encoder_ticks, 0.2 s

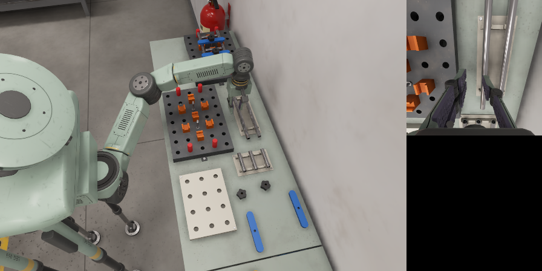R joints -66 105 80 73 77 105 79, 745 269 88, -1 -1 -100, 100 0 -1, 30. Torso joints 581. Base. Camera 462 -431 1006, 11 54 -84, 98 -20 0
1299,3244,2953,2882,2927,3238,2951,30,581,0,0,2048

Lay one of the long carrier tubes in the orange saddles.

1328,3230,2975,2831,2955,3217,2984,30,581,0,0,2048
